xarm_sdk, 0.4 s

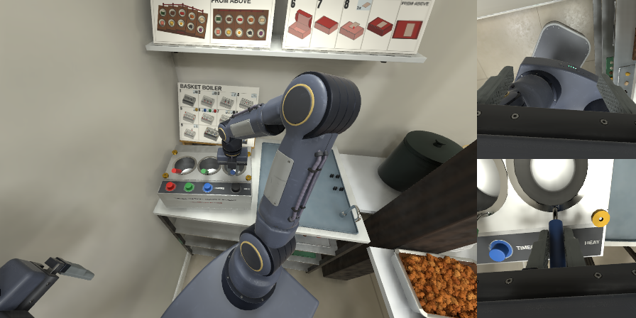R 339 -361 198, 0 0 -100, -76 -66 0, 18. L 250 157 383, 0 0 -100, 34 -94 0, 110. Base. Head -47 48. Camera 25 -58 767, 46 -49 -74, -73 -68 0
right.set_servo_cartesian([338.7, -361.1, 198.3, -179.8, 0.0, -49.1])
right.set_gripper_position(142)
left.set_servo_cartesian([250.5, 156.8, 382.9, 179.9, -0.1, 19.8])
left.set_gripper_position(850)
base.move(0.0, 0.0, 0.0)
head.move(-47.0, 48.1)

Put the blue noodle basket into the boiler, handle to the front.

right.set_servo_cartesian([338.5, -361.3, 198.7, -179.9, -0.1, -49.1])
right.set_gripper_position(343)
left.set_servo_cartesian([250.3, 156.9, 382.9, 179.9, -0.1, 19.8])
